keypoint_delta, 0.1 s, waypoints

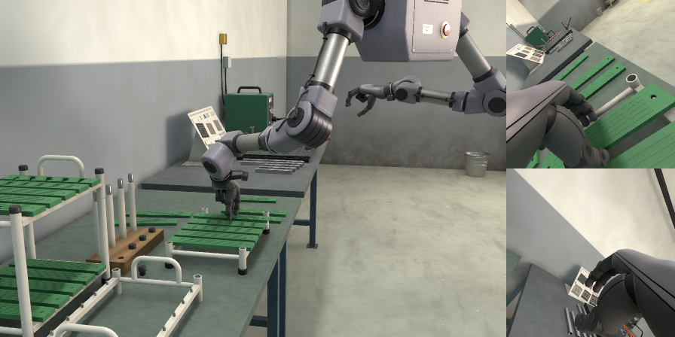R 390 206 2025, -49 78 39, -67 -63 40, 43, tips 15 18 124, 23 76 125, 5 76 125, -11 40 66, -27 38 59. L -68 486 1567, -1 100 2, -21 1 -98, 44, tips 16 -12 124, 23 -70 126, 5 -71 125, -12 -43 56, -28 -40 51. Base. Camera 556, 0 21 98, 100 0 0

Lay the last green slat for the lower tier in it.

R499498501499499499505506497t500500500i500501500m500500500r500500500l500500501 L500499499499499496502499505t498497500i501495500m500495500r500502508l500502506 B500500500
